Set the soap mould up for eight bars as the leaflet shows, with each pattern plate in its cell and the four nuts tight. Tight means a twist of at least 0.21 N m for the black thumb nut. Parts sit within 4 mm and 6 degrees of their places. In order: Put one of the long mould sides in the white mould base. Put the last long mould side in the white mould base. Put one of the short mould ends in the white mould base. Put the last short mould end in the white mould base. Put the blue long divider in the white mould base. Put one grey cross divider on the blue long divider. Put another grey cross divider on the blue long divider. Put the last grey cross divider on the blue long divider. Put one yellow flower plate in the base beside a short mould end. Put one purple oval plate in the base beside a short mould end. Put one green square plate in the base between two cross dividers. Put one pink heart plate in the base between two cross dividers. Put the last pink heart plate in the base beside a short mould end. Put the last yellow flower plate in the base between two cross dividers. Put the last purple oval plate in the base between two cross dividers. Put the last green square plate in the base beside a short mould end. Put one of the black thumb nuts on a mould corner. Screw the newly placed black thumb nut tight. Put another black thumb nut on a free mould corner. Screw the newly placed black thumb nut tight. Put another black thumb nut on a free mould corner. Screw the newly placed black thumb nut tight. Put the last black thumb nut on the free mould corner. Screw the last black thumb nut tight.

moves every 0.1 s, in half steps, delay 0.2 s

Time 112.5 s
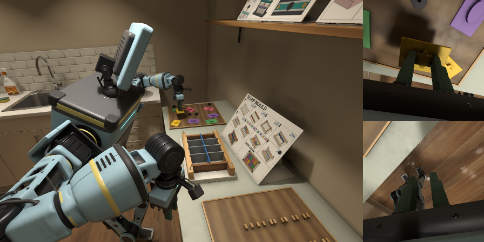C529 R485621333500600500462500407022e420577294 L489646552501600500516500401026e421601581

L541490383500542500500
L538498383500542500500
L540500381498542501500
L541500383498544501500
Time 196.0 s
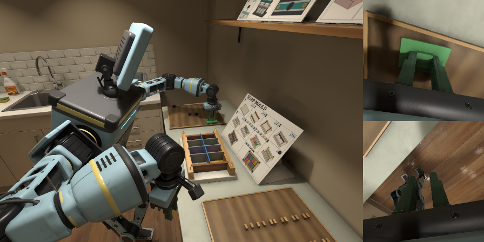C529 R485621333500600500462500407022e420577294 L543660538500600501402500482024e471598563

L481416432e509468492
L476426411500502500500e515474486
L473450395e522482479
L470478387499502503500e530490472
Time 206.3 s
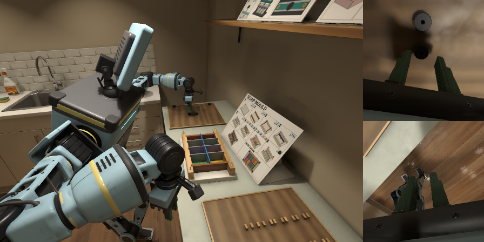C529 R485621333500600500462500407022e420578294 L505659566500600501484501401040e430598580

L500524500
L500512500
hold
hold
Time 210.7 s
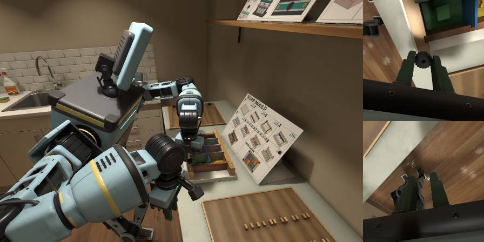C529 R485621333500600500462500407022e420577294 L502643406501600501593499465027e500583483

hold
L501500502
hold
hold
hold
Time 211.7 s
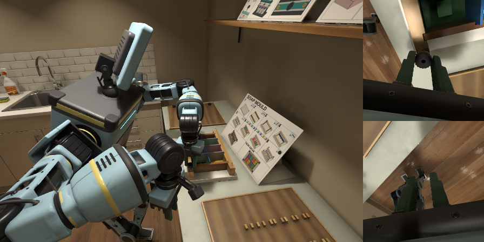C529 R485621333500600500462500407022e420577294 L503645406501600501593499464027e500585482

L500510500
L500510500
L500510500
hold
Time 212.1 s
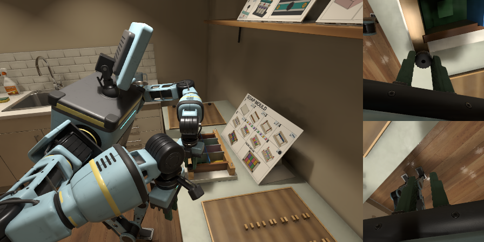C529 R485621333500600500462500407022e420577294 L503647406501600501593499464027e500586482

L500502500
hold
hold
L500502500500548500500e500498500
L500502500500598500500
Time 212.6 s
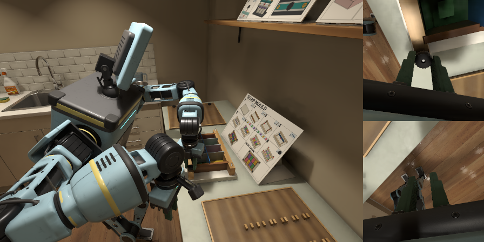C529 R485621333500600500462500407022e420577294 L503648406501600501593499464027e500587482

L500502500500614500500
L500502500500616500500e501508502
L500500500500618500500
L500500500500616500500
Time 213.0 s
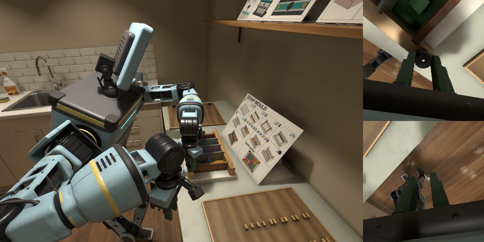C529 R485621333500600500462500407022e420577294 L503648406501600501540500408027e500588482

L500500500500616500500e501506502
L500500500500616500500
L500500500500616500500
L500500500500616500500e500502500
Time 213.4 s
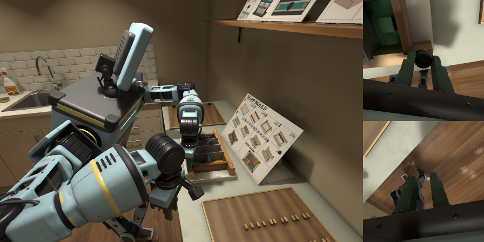C529 R485621333500600500462500407022e420577294 L503648406501600501454501411027e501590482

L500500500500616500500
L500500500500616500500
L500500500500616500500e500504500
L500500500500616500500
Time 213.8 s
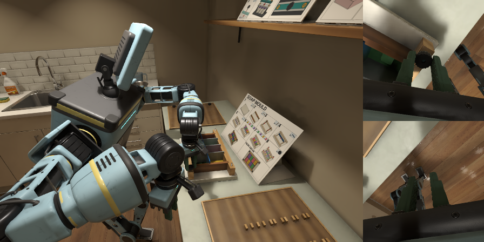C529 R485621333500600500462500407022e420577294 L503648406501600501401501490027e501591482

L500500500500616500500
L501500502499616498500e501502497
L501500502499618498500
L501500502500616500500
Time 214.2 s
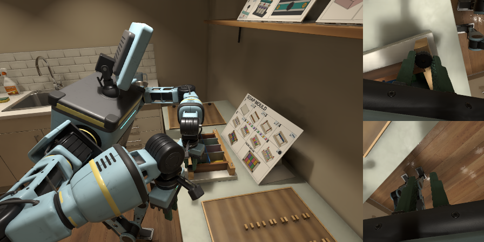C529 R485621333500600500462500407022e420577294 L503648406500600501422500562027e501592482

L503500501500616500500e500500500
L502500499499616498500
L502500499499616498500
L502500499500616500500e500502500
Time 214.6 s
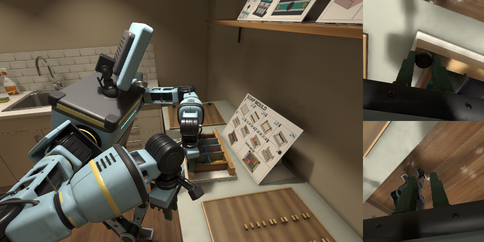C529 R485621333500600500462500407022e420577294 L503648406501600501498499600027e501593482

L502500499500616500500
L502500499500616500500
L502498499500616500500e499498503
L502498499500610500500
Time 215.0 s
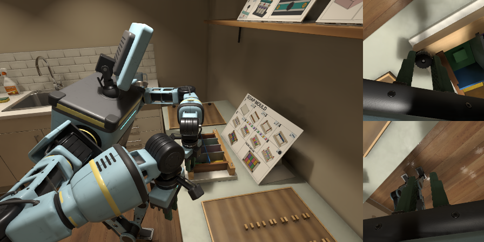C529 R485621333500600500462500407022e420577294 L503648406501600502576498565027e501594482

L502498499500568500500
hold
hold
hold
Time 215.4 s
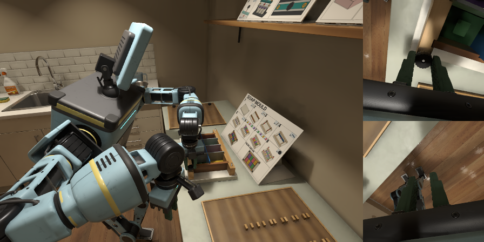C529 R485621333500600500462500407022e420577294 L503649406501600502598498518027e501594482

L502500499498452501515
L502502499497402499509e500496504
L502502499497384499500
L500500500498386501500
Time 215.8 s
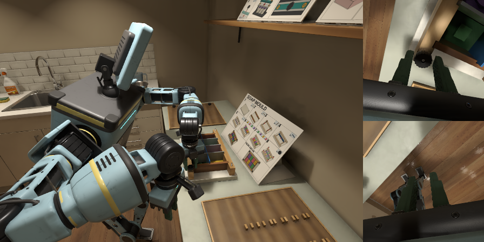C529 R485621333500600500462500407022e420577294 L503649406501600501586498551037e501594482

L498500501500388500500e500496500
L500500500500386500500
L499500498500382500500e500494496
L500500500500382500500
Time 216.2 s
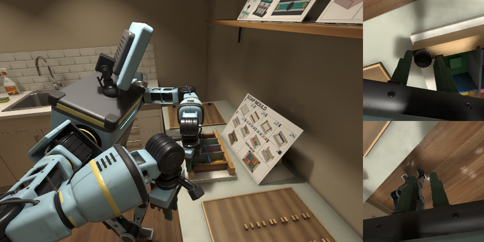C529 R485621333500600500462500407022e420577294 L503649406502600501517499599036e501593483

L500500500500384500500
L500500500500384500500e499492498
L498500501500384500500
L500500500500382500500
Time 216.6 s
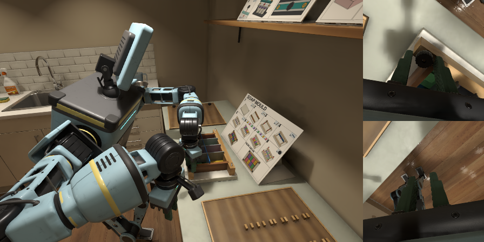C529 R485621333500600500462500407022e420577294 L503649406502600501426501567036e501593482

L500502500500382500500e500498500
L500500500500384500500
L500498500500384500500e499494503
L500500500498384501500
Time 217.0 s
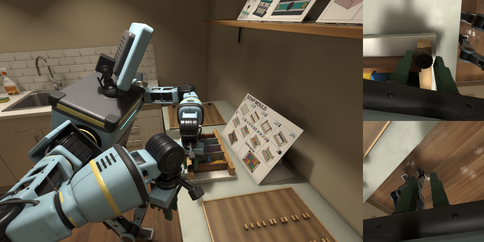C529 R485621333500600500462500407022e420577294 L503649406502600502400502495036e501592482

L500500500500382500500e499494503
L500502500500382500500
L500500500500384500500e500494500
L500500500500384500500
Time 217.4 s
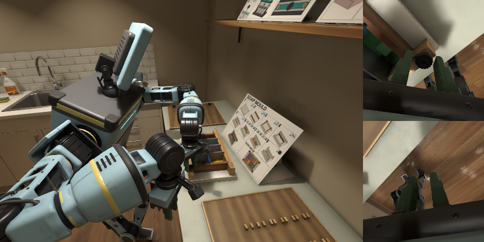C529 R485621333500600500462500407022e420577294 L503649406501600502441502419036e500591482

L500498500500384500500e499490503
L500498500500384500500
L500500500500382500500
L500502500500382500500e499492503
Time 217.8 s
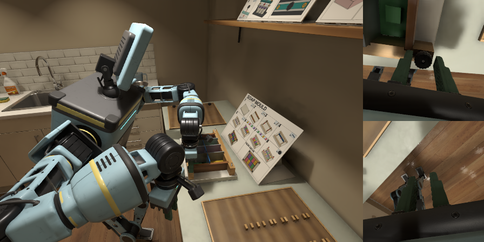C529 R485621333500600500462500407022e420577294 L503649406500600502535501407036e500589482

L500500500499382498500
L500500500499390498500
L500500500500430500500
L500500500500474500500
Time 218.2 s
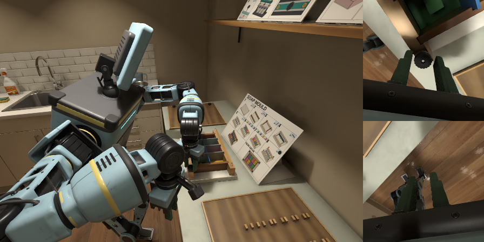C529 R485621333500600500462500407022e420577294 L503649406501600501593499463036e500588482

hold
L500500500500500500500
L500500500500506500464
L500500500500544500500e500498500
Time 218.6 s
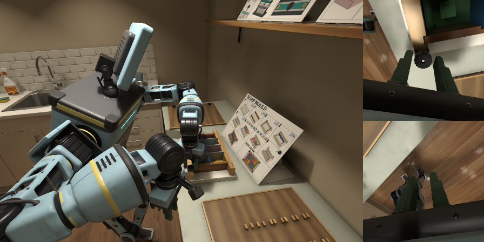C529 R485621333500600500462500407022e420577294 L503649406501600501595499468036e500588482

L498500501500590500500
L500500500500614500500
L500500500500616500500e500504500
L500500500500616500500
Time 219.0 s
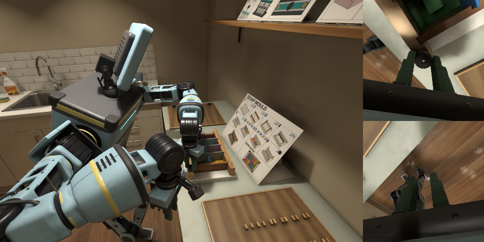C529 R485621333500600500462500407022e420577294 L503649406501600501554500416027e500589482

L500500500500618500500
L500500500500618500500e500504500
L500500500500616500500
L500500500500616500500
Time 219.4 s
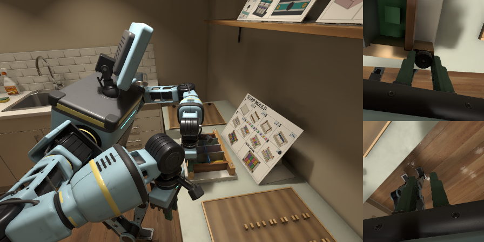C529 R485621333500600500462500407022e420577294 L503649406501600501479501402027e500590482

L500500500500618500500e501504497
L500500500500618500500
L500500500500618500500
L500500500500616500500e500500500
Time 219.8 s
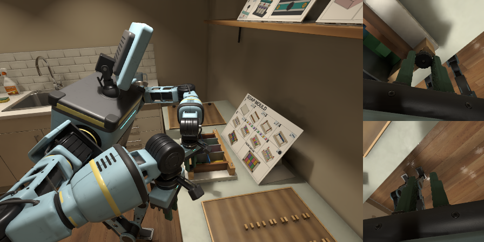C529 R485621333500600500462500407022e420577294 L503649406501600501406501465027e501591482

L500500500500616500500
L500498500500618500500
L500498500500618500500e500500500
L500498500500618500500
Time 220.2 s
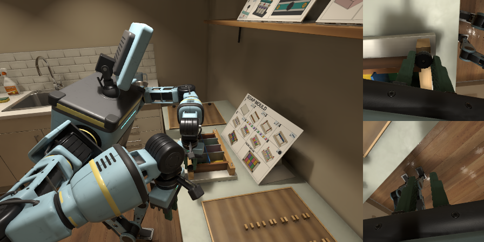C529 R485621333500600500462500407022e420577294 L503649406501600501414500551027e501593482

L500498500500616500500
L500498500500616500500e500502504
L500498500500616500500
L500498500500616500500
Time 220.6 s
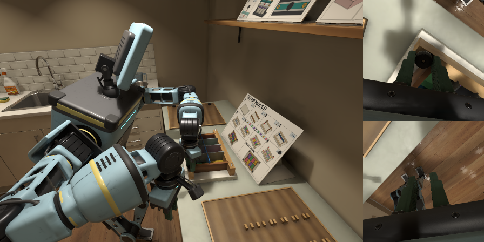C529 R485621333500600500462500407022e420577294 L503649406501600501474499597027e501593482

L500498500500618500500e500500500
L500498500500618500500
L500498500500616500500
L500498500500616500500e500500500
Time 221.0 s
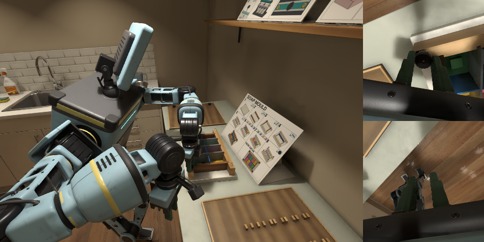C529 R485621333500600500462500407022e420577294 L503649406501600501559499581027e501594482

L500498500500612500500
L500498500500574500500
hold
L500498500500504500500
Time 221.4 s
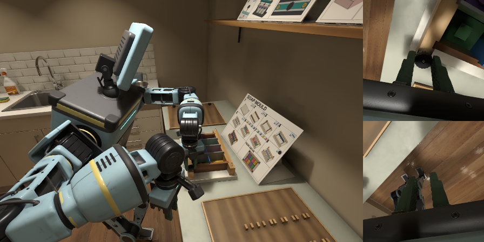C529 R485621333500600500462500407022e420577294 L503649406501600501598499519027e501595482

hold
L500498500500494500514
L500498500500458500509
L501498502500414500500e500490500
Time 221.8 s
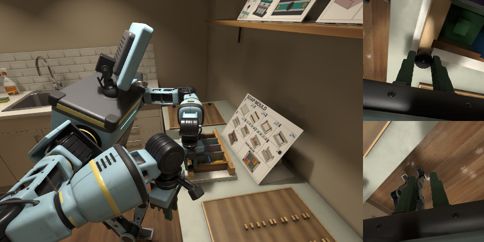C529 R485621333500600500462500407022e420577294 L503649406501600501598499519034e501595482

L501500502500392500500
L500500500500386500500
L500500500500384500500e500496496
L500500500500382500500
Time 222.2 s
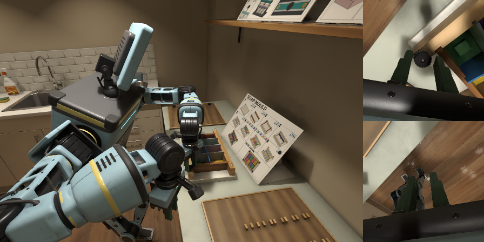C529 R485621333500600500462500407022e420577294 L503649406501600501560499580036e501594483

L498500501500382500500
L498500501500382500500e500496500
L500500500500382500500
L500500500500384500500e499492498
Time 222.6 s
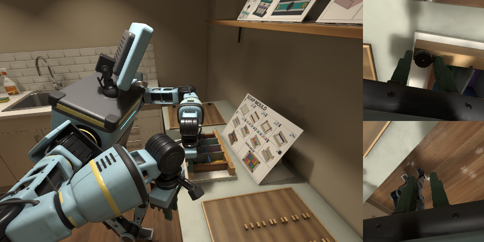C529 R485621333500600500462500407022e420577294 L503649406502600501464500593036e501593483

L500500500500384500500
L500500500500384500500
L500502500501382502500e500496496
L500500500500382500500
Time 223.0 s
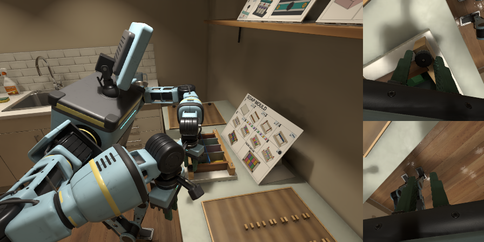C529 R485621333500600500462500407022e420577294 L503649406501600501405501531036e501592482

L500498500500384500500
L500500500498384501500e500494500
L500500500500382500500
L500500500500382500500
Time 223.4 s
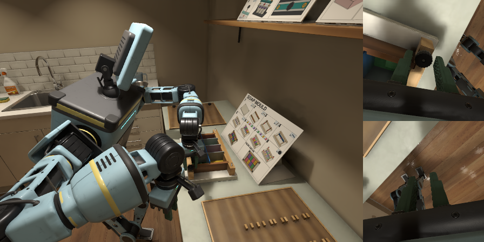C529 R485621333500600500462500407022e420577294 L503649406501600501410501456036e501591482

L500500500500382500500e500496500
L500500500500382500500
L500498500500384500500e499490498
L500500500500384500500
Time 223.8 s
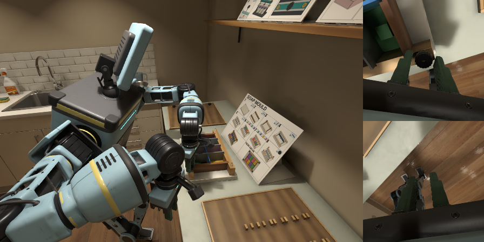C529 R485621333500600500462500407022e420577294 L503649406501600501479501402036e500590482

L500500500500382500500
L500502500500384500500e499490498
L500500500499384498500
L500500500499386498500
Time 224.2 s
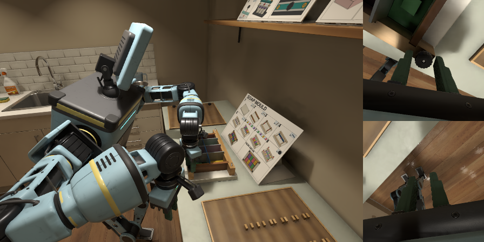C529 R485621333500600500462500407022e420577294 L503649406501600501571500429036e500588482

L500500500500422500500
L500500500500470500500
hold
hold
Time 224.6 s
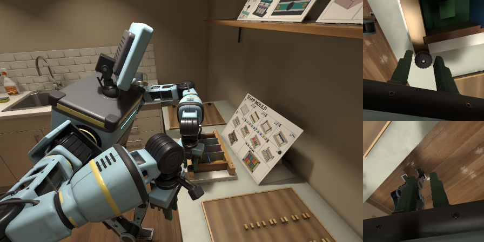C529 R485621333500600500462500407022e420577294 L503649406501600501595499468036e500588482

L500500500500548500464e500498496
L502500499501594502500
L502500499501612502500
L500500500500616500500e501508502
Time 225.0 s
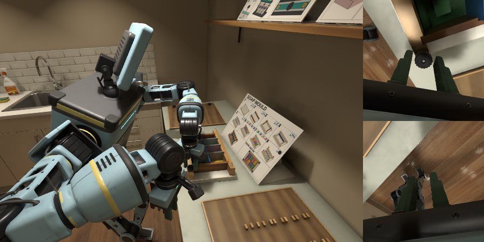C529 R485621333500600500462500407022e420577294 L503649406501600501578500438028e500588482

L500500500500618500500
L500500500500616500500e500504500
L500500500500616500500
L500500500500618500500
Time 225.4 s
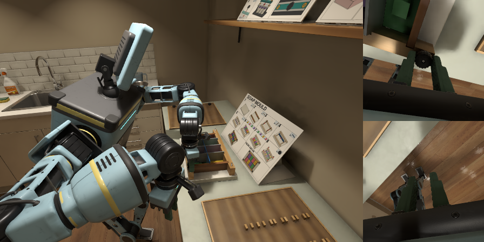C529 R485621333500600500462500407022e420577294 L503649406501600501501501400027e500590482

L500500500500618500500e501504502
L500500500500618500500
L500500500500616500500
L500500500500616500500e500502500
